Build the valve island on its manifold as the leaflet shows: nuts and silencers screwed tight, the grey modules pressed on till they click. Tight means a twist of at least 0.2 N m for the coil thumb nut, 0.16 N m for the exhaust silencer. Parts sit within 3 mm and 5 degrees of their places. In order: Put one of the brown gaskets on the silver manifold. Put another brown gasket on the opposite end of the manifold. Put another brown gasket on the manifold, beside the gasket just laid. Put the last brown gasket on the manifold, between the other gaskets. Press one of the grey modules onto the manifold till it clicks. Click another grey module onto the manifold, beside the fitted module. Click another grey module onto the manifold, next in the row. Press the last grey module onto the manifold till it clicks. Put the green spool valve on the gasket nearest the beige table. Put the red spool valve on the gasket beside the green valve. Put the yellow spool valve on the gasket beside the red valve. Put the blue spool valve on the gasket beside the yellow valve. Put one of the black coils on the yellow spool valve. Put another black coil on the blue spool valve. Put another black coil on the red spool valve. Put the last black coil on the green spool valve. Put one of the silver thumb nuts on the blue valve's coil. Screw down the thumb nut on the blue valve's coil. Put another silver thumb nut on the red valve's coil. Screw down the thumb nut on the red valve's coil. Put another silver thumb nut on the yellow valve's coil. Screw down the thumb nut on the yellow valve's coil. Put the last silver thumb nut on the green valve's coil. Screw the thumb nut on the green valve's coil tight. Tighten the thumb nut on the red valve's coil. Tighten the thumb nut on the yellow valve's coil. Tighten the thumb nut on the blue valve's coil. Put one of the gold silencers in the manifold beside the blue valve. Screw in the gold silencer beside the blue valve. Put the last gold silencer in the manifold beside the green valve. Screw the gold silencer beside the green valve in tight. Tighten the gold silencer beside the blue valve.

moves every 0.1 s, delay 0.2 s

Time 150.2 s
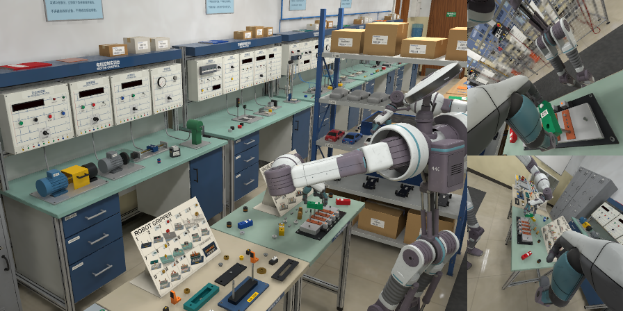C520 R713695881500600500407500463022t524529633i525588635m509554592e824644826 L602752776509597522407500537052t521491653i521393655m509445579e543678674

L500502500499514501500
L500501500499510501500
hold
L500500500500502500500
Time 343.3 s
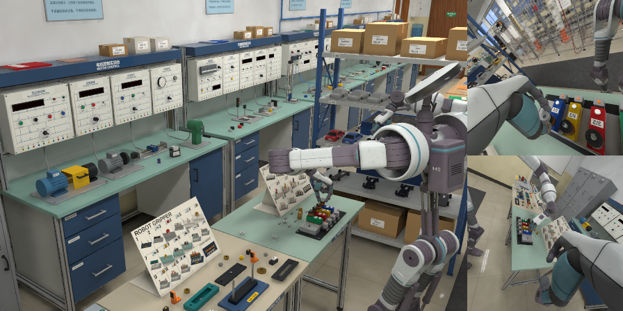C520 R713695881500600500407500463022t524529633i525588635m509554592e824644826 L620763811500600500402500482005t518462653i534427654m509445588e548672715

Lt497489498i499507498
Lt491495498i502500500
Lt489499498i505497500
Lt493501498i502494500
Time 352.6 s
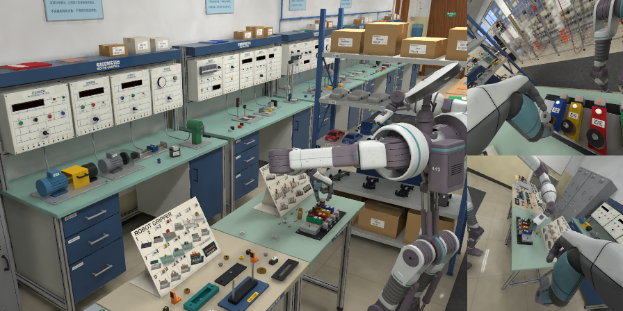C520 R713696881500600500407500463022t524529633i525588635m509554592e824644826 L620763812500600500402500482019t521469653i523415655m508446593e548673716

hold
L500498500
L500496500
L500493500
L500490500t501499500
L495486496500501500500t500503500i499496500
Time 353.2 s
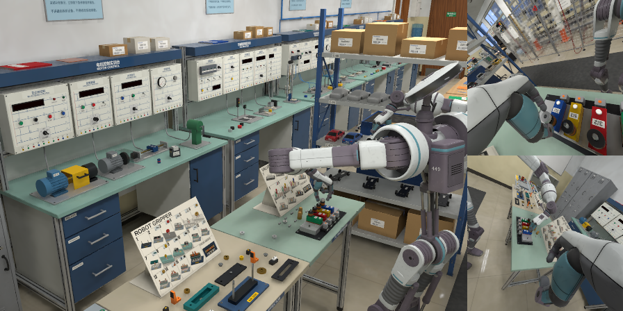C520 R713696881500600500407500463022t524529633i525588635m509554592e824644826 L620762812500600500402500482020t521470653i523414655m508446593e548672716

L489482490500503500500t500503500
L477485480500504500500t500503500e491490477
L464491469500505499500e489491466
L455497462500504499500e488493456
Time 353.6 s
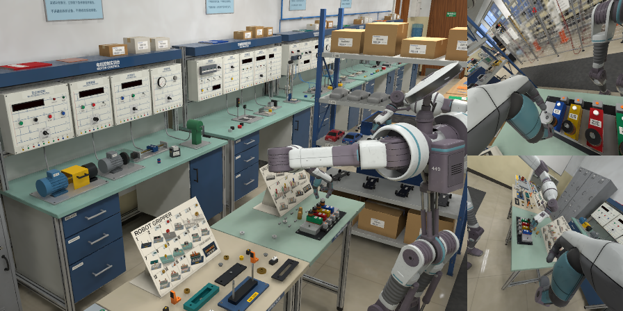C520 R713696881500600500407500463022t524529633i525588635m509554592e824644826 L618757810499600500401500484023t521472653i522411655m508446593e547670713

L450500458499503500500e490495453
L449502457499503500500e492495453
L450503457499503500500e494494454
L450504457499503500500e496494456
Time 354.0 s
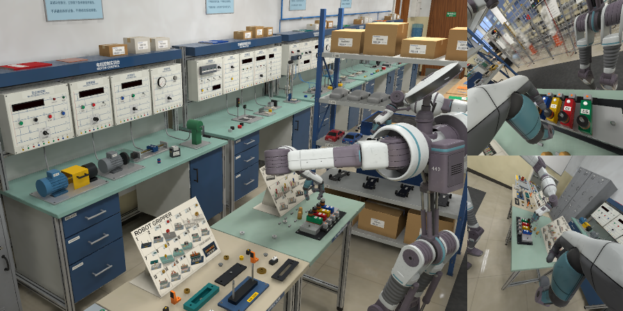C520 R713696881500600500407500463022t524529633i525588635m509554592e824644826 L601754796500600501401500490025t521473653i522410655m508446593e542667695

L450503457499503500500e498494458
L449503457499503500500e500494460
L449504456499503501500e501494463
L450507456499504501500e502496468
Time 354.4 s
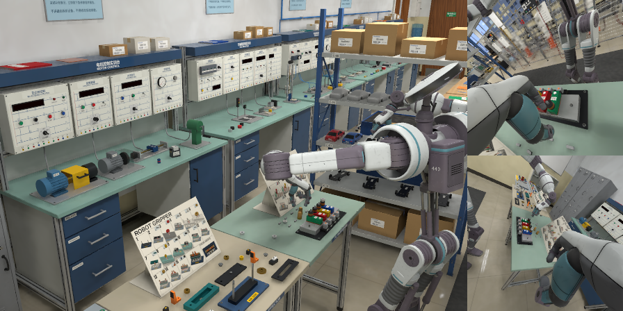C520 R713696881500600500407500463022t524529633i525588635m509554592e824644826 L580755778501600501400501494025t521473653i522410655m508446593e540664676

L451512457499504500500e503498472
L456521463499504500500e502502483
L463532468499505501500e502506492
L474539477498505501500e501511503
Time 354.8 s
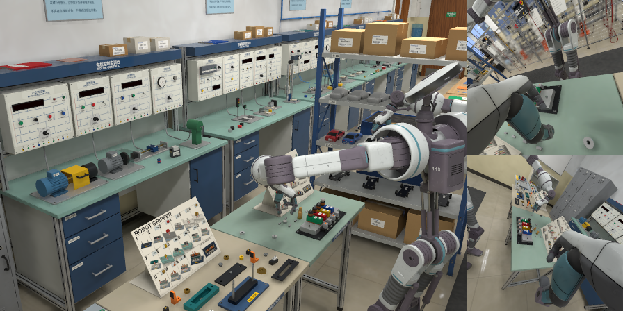C520 R713695881500600500407500463022t524529633i525588635m509554592e824644826 L559758760501600502400501499025t521473653i522410655m508446593e541662662

L484536488499505501500e500511509
L493533495499504501500
L498526497499503501500
L499513500
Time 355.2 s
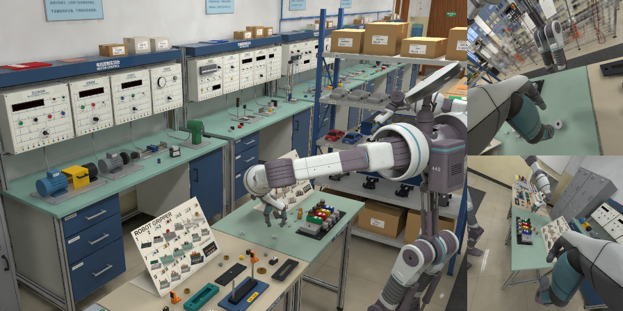C520 R713695881500600500407500463022t524529633i525588635m509554592e824644826 L547772750501600501400501506025t521473653i522410655m508446593e542666661

L500506500
hold
hold
hold
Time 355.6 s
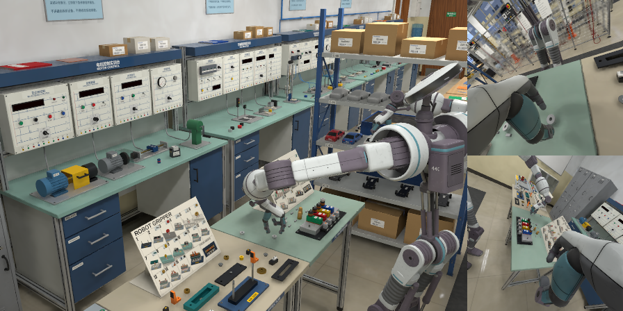C520 R713695881500600500407500463022t524529633i525588635m509554592e824644826 L547779750501600500400501508025t521473653i522410655m508446593e542669664

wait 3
L500502500
L500505500
L501506500
L501506500
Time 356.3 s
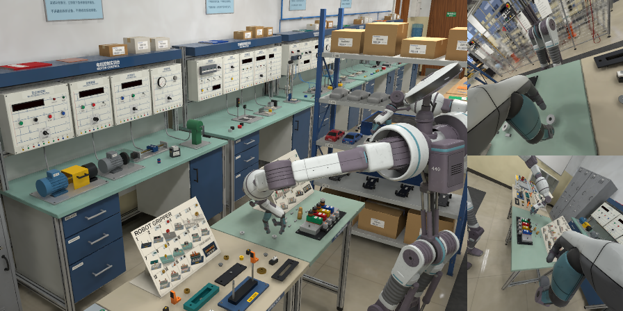C520 R713696881500600500407500463022t524529633i525588635m509554592e824644826 L547779750500600500400500508025t521473653i522410655m508446593e542669664

L500506500
L500506500
L500505500
L500505500
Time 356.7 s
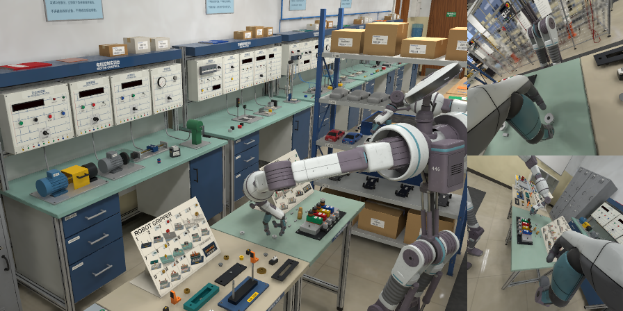C520 R713696881500600500407500463022t524529633i525588635m509554592e824644826 L547782749500600500400500508025t521473653i522410655m508446593e542670665

L500504500
L500503500
L500503500
hold
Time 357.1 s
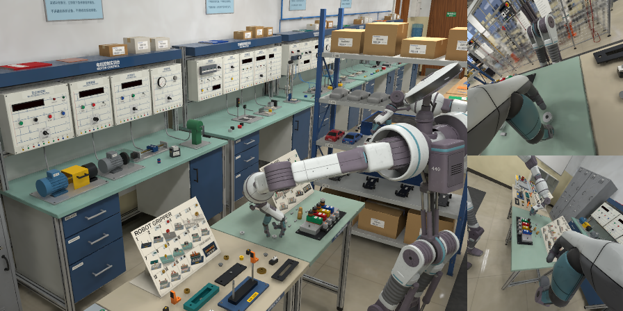C520 R713696881500600500407500463022t524529633i525588635m509554592e824644826 L547784750500600500400500508025t521473653i522410655m508446593e542671665

L501503500
L500502500
L500503500
L500500500
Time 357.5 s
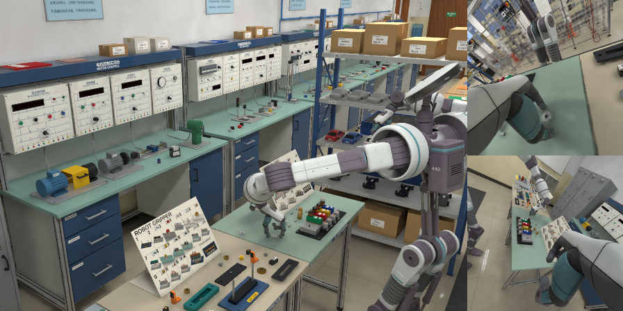C520 R713696881500600500407500463022t524529633i525588635m509554592e824644826 L547785750500600500400500508025t521473653i522410655m508446593e542672666

hold
hold
hold
hold
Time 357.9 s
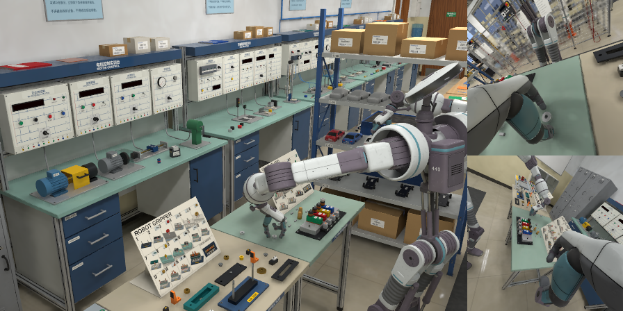C520 R713696881500600500407500463022t524529633i525588635m509554592e824644826 L547785750500600500400500508025t521473653i522410655m508446593e542672666

hold
Li500501500
Lt500497500i500502500
Lt500494500i500506500
Li501506500
Lt500495500i501506500
Lt500496500i501506500
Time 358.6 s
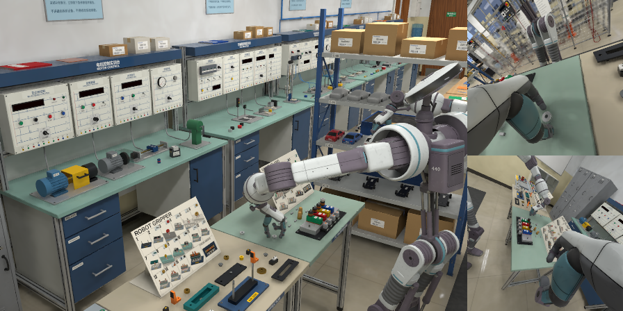C520 R713696881500600500407500463022t524529633i525588635m509554592e824644826 L547785750500600500400500508021t521471653i522412655m508446593e542672666

Lt500496500i500506500
Lt500496500i500506500
Lt500495500i501506500
Lt500498499i501504499
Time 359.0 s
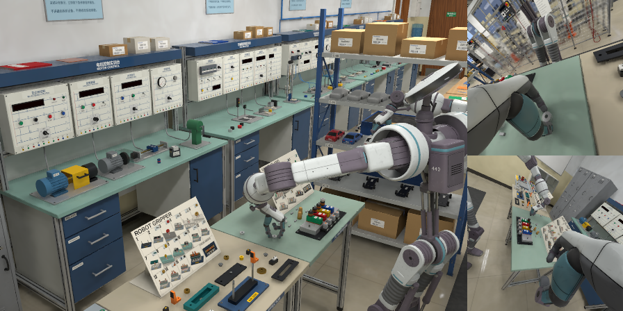C520 R713696881500600500407500463022t524529633i525588635m509554592e824644826 L547785750500600500400500508012t521465653i523420655m508446593e542672666

Lt501491498i502510497m501500497
Lt501485495i502516494m501501496
L500500500t502482495i503517495
Lt502481495m500500496
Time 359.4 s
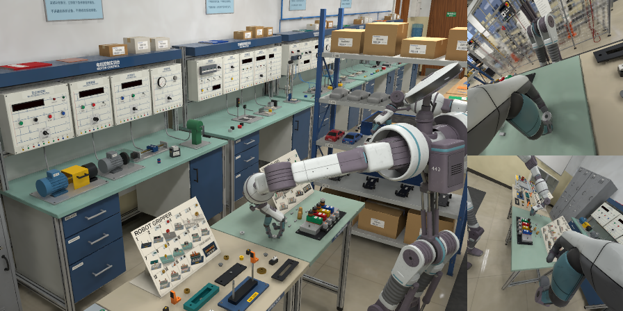C520 R713696881500600500407500463022t524529633i525588635m509554592e824644826 L547785750500600500400500508009t521464653i524423655m509446591e542672666

L501498501t502482495m500500496
L507491505500497501500i502517494m500500496
L514483510500495501500m500500496
L525476518500494500500
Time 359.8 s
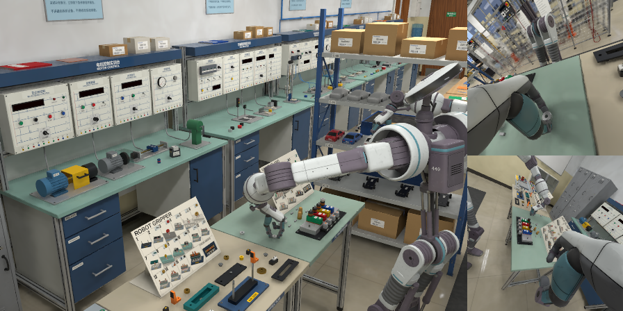C520 R713696881500600500407500463022t524529633i525588635m509554592e824644826 L547784750500600500400500508007t521462653i525423655m509446586e542671665

L535472525500493499500t503483495m500500496
L541469530501493500500e498491505
L544468532501494500500e498490509
L545467533500495499500m500499498e498493513
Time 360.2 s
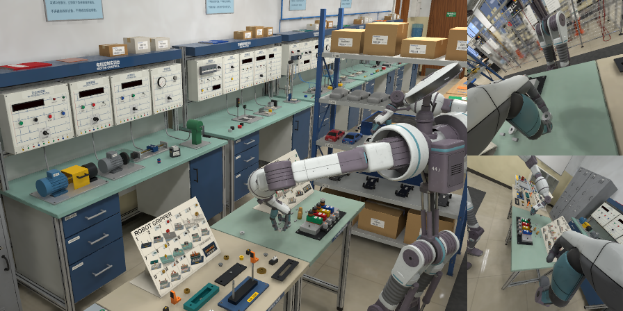C520 R713695881500600500407500463022t524529633i525588635m509554592e824644826 L557776756500600500400500500007t521462653i524423655m509446582e542669664

L545468533500494499500e498495516
L545468533501494499500e498495519
L545470532501495499500t503483495m500499499e498495521
L545478532501495499500e499498526
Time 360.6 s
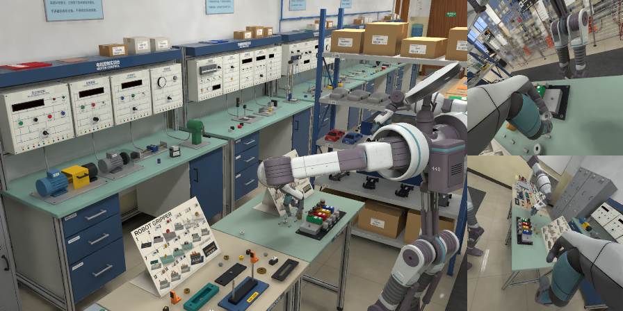C520 R713696881500600500407500463022t524529633i525588635m509554592e824644826 L575762770499600500400499491008t521463653i524423655m509446579e541666670

L543489530500496499500e500502530
L537499527500497499500e502505530
L530507522e503507527
L522509516
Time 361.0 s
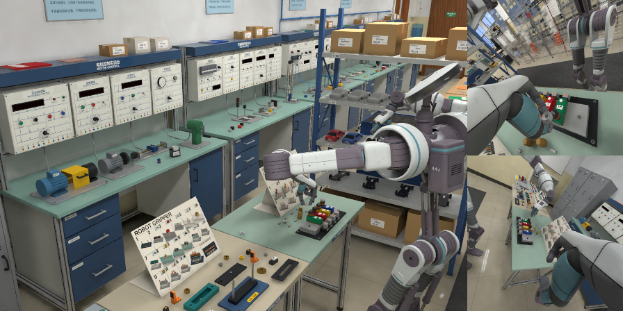C520 R713696881500600500407500463022t524529633i525588635m509554592e824644826 L596753784499600500401499484008t521463653i524423655m509445579e540665684

L516508511
L508503506501499500500
L503501502
hold
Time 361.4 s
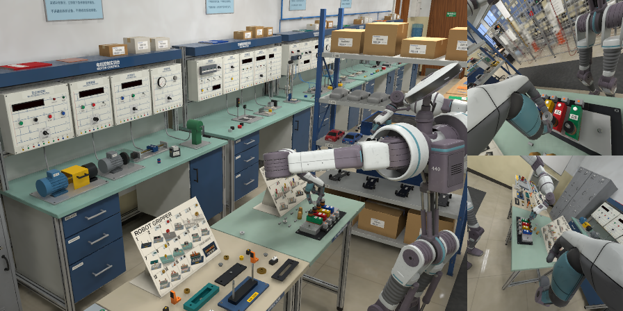C520 R713696881500600500407500463022t524529633i525588635m509554592e824644826 L604756790500600500401499483008t521463653i524423655m509445579e541668691

hold
hold
Lt504482495i502517495
hold
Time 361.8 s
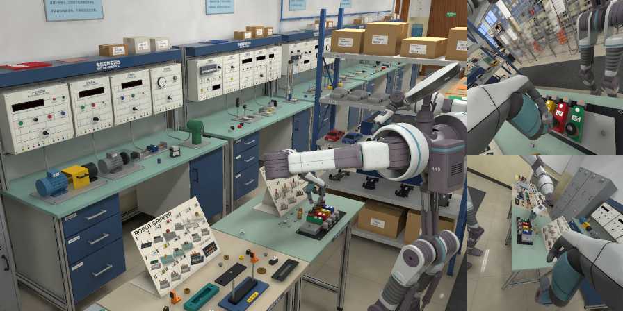C520 R713696881500600500407500463022t524529633i525588635m509554592e824644826 L605756790499600500402499482008t521463653i524423655m509445579e541668690

hold
hold
L500501500
L500502501501500499500
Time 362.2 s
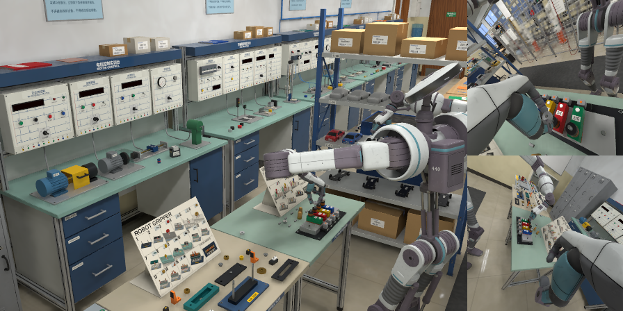C520 R713696881500600500407500463022t524529633i525588635m509554592e824644826 L605756791499600500402499482008t523462653i524423655m509445578e541668690

L500503502501500498500
L500504501
L500505500
L501504500
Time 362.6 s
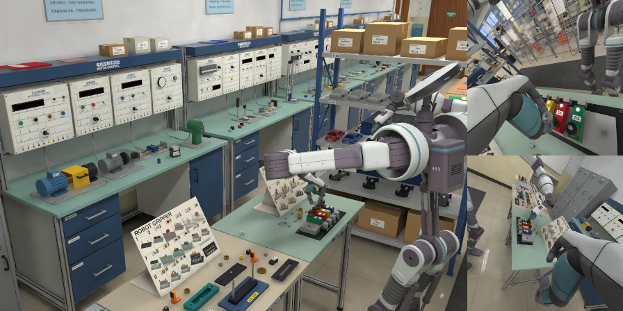C520 R713696881500600500407500463022t524529633i525588635m509554592e824644826 L605757791501600501402501482008t523462653i524423655m509445578e542668690

L501503500
L500502500t501483495
L500502499
L500502500
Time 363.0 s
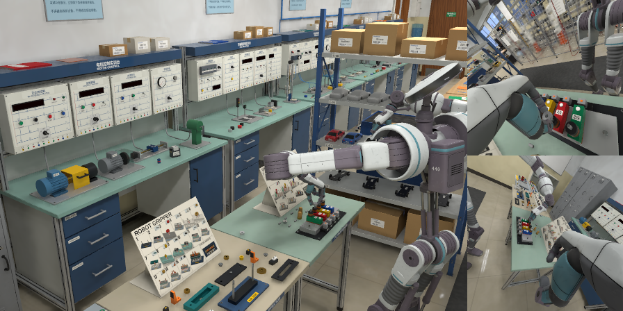C520 R713696881500600500407500463022t524529633i525588635m509554592e824644826 L605758791501600501402501482008t523462653i524423655m509445578e542670690

L500503500
L500503500
L500503500
L500503500
